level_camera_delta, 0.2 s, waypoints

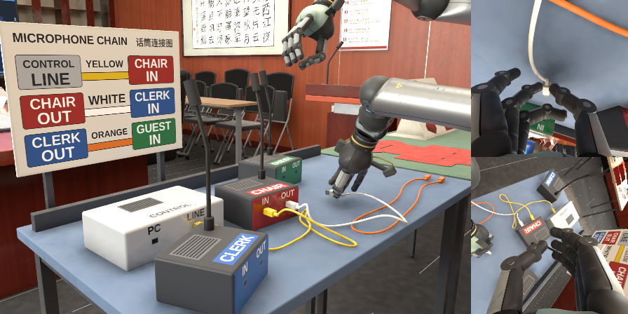R 145 -3 977, -42 75 -51, -81 -57 -17, 5, tips 0 -12 145, 23 10 147, 0 10 147, -23 10 147. L 263 323 1021, -21 89 39, -58 21 -79, 9, tips 0 8 144, 23 -54 147, 0 -18 148, -23 19 112. Base. Camera 1135, 0 22 97, 100 0 0

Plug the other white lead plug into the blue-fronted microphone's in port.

R500500500500500500499t500500500i500500500m500500500r500500500 L500481500500500500491t500490495i500500500m500509497r500500500 B500500500
